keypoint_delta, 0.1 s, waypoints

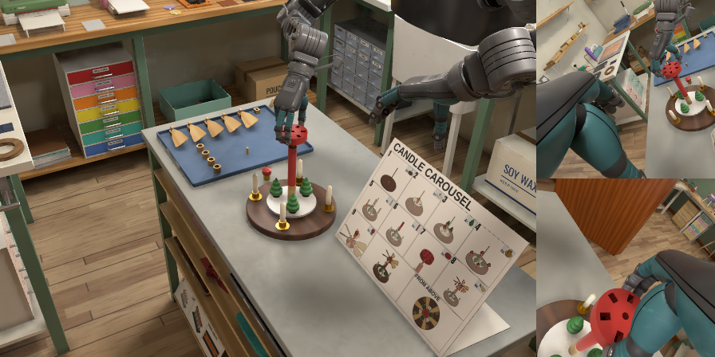R 58 700 1178, 1 100 -1, -51 0 -86, 68, tips 15 5 125, 24 88 125, 6 88 125, -10 43 56. L 249 496 838, -14 98 11, 77 18 -61, 96, tips 15 12 123, 21 -106 124, 4 -106 125, -13 -107 122. Base. Camera 956, 0 58 81, 100 1 0

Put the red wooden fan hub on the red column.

R501502500492500488506500512t500514499i499493500m500493499r500500500 L500500500 B499500500
